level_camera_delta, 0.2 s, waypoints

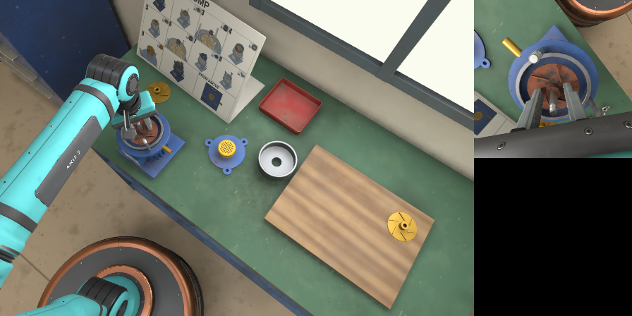R -241 786 395, 0 100 0, -92 0 -40, 33. Camera 922, 2 93 37, 100 -2 0

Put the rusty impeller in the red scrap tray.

R499500500500500500467
